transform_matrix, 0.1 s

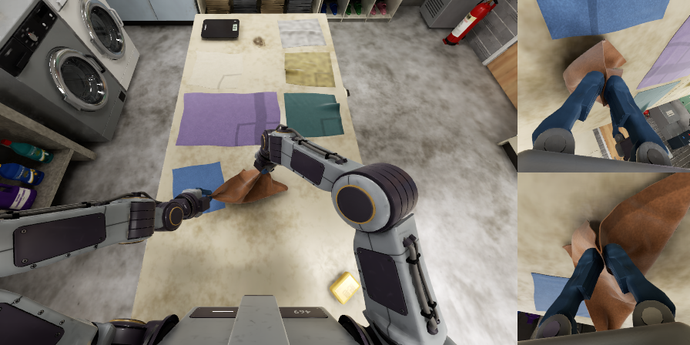R 455 -15 902, -5 15 -99, -72 -69 -7, 2. L 345 164 942, 46 -24 -85, 88 0 47, 1. Base. Head 0 69. Camera 216 0 1480, 36 0 -93, 0 -100 0
right matrix: 0.688 -0.724 -0.049 0.455 -0.712 -0.686 0.151 -0.015 -0.143 -0.069 -0.987 0.902; gripper: 0.002
left matrix: 0.112 0.881 0.460 0.345 0.970 0.004 -0.244 0.164 -0.217 0.474 -0.854 0.942; gripper: 0.001
base: 0.000 0.000 0.000
head: 0.002 1.200

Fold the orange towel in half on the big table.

right matrix: 0.630 -0.776 -0.018 0.440 -0.762 -0.622 0.180 -0.036 -0.151 -0.100 -0.983 0.942; gripper: 0.001
left matrix: 0.090 0.909 0.406 0.346 0.973 0.006 -0.229 0.152 -0.210 0.416 -0.885 0.968; gripper: 0.000
